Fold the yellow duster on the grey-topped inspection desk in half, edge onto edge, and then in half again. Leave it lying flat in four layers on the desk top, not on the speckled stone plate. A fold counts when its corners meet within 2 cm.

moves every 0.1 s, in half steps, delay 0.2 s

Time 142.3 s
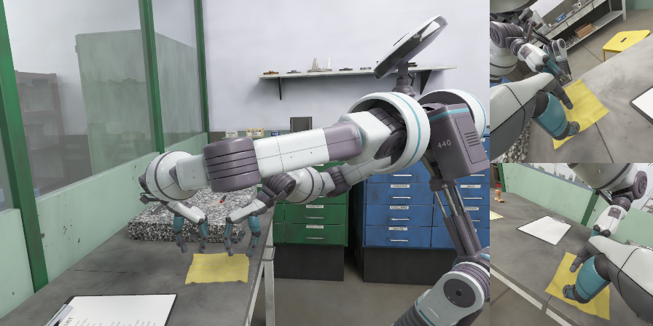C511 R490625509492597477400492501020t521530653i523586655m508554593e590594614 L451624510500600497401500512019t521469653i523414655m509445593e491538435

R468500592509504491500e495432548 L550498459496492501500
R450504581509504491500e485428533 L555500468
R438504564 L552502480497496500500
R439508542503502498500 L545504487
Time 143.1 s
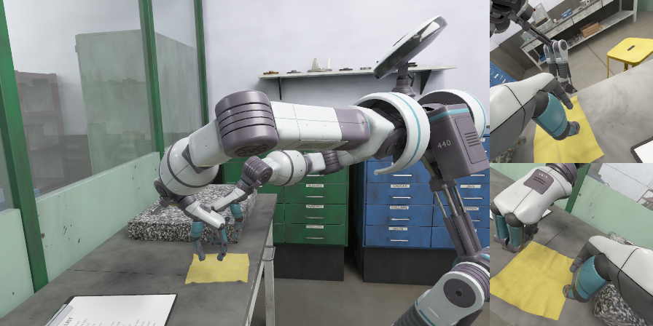C511 R475626537499599486400500505019t521530653i523586655m508554593e586579622 L468625497499600493400499505019t521469653i523414655m509445593e498520427

L500500500
hold
R500504500 L498502501
R497514500 L500514500
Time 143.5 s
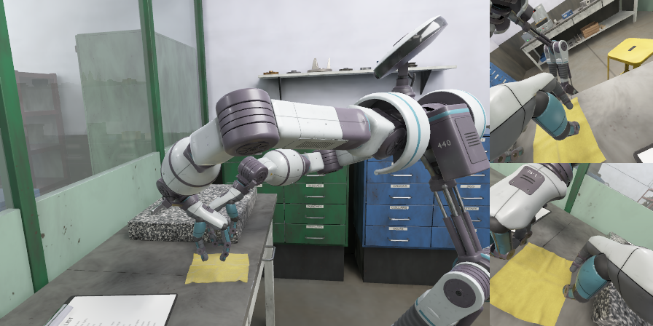C511 R474626537500599486400500505019t521530653i523586655m508554593e586579621 L469625497499600493400499505019t521469653i523414655m509445593e498520427

R496530498500498500500 L503528500500498500500
R493542497 L504542499
R493546497501498502500 L504546499499496498500
R495544496501498502500 L504544499
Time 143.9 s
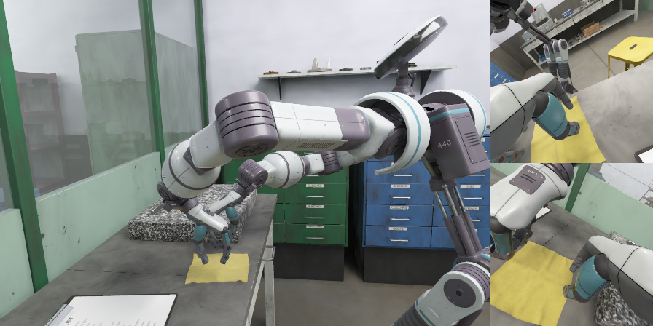C511 R473630537500599486400500504019t521530653i523586655m508554593e586580621 L470628497499600493400499504019t521469653i523414655m509445593e498521427

R496540498e505522489 L504536499
R496530498500498500500e505520489 L503530500
R499524498 L502524499
R500518500 L500518500500498500500
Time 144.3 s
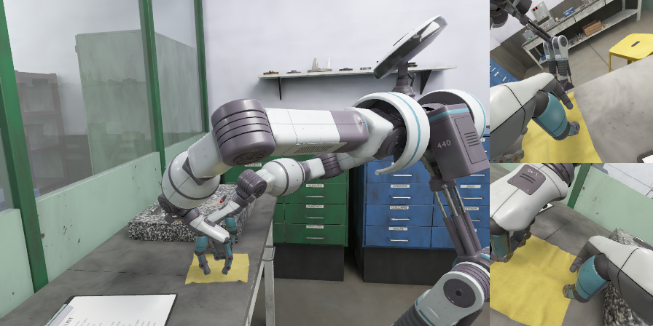C511 R472639536499599486400500503019t521530653i523586655m508554593e587584619 L470637497500600493400500503019t521469653i523414655m509445593e496525429

R500516500 L500514500
R500512500 L500510500
R500514500 L500510500
R500514500
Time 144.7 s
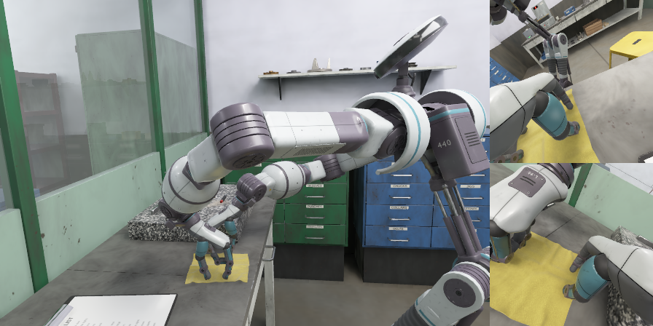C511 R472642536500599486400500502019t521530653i523586655m508554593e587586618 L470640497500600493400500502019t521469653i523414655m509445593e495527430

Lt501500500
hold
Rt501499500
Rt501500500i500499500 Li499500500
Rt500504500i500496500 L497510500t500496500i500504500
hold
Ri500496500
